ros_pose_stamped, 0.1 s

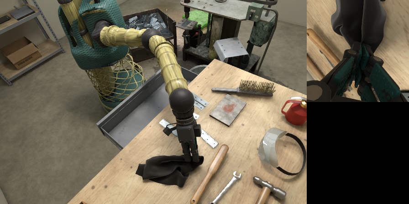R 538 -1181 956, 9 -52 -85, 29 83 -47, 2. Camera 469 -1481 1673, -7 63 -77, 99 -4 -13
pose: {position: {x: 0.5377, y: -1.1814, z: 0.9557}, orientation: {x: 0.131, y: 0.953, z: -0.260, w: 0.081}}
gripper: {position: 0.0021}

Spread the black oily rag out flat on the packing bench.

pose: {position: {x: 0.5381, y: -1.1790, z: 0.9528}, orientation: {x: 0.205, y: 0.940, z: -0.252, w: 0.103}}
gripper: {position: 0.0000}
